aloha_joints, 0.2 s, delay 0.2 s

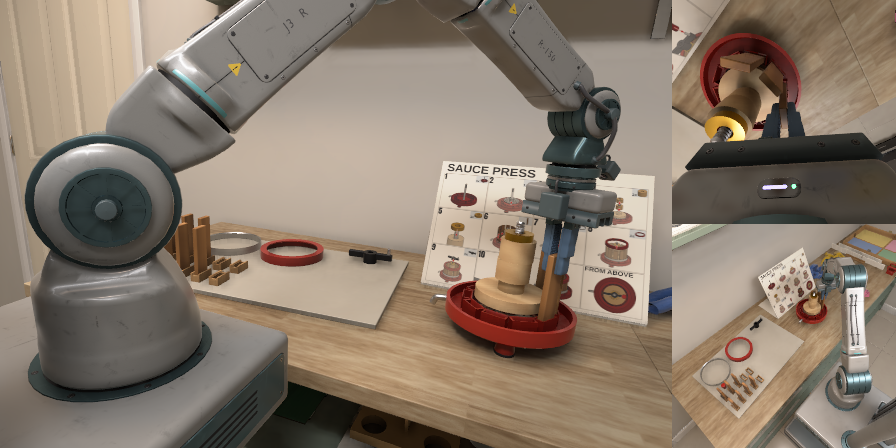R joints 42 41 -5 82 4 57 -13, 478 -418 146, 0 0 -100, -57 -82 0, 9. Torso joints 580. Base. Camera -193 -337 344, 89 38 -24, 41 -91 4
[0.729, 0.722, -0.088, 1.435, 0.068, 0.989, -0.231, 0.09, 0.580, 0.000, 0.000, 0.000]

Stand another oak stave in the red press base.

[0.730, 0.734, -0.085, 1.448, 0.071, 0.965, -0.233, 0.00, 0.580, 0.000, 0.000, 0.000]
